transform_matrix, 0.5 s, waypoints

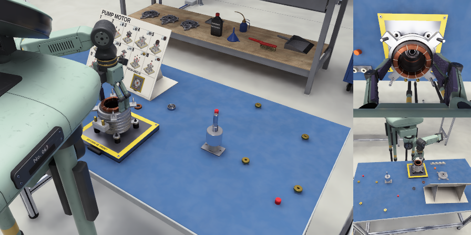R 524 -10 144, -1 0 -100, -29 -96 0, 92. Base. Camera -305 -509 796, 76 25 -61, 31 -95 0
matrix: 0.957 -0.288 -0.013 0.524 -0.288 -0.958 0.004 -0.010 -0.014 0.000 -1.000 0.144; gripper: 0.092
base: 0.000 0.000 0.000

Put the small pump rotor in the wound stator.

matrix: 0.955 -0.296 -0.013 0.527 -0.296 -0.955 0.002 -0.057 -0.013 0.002 -1.000 0.187; gripper: 0.080
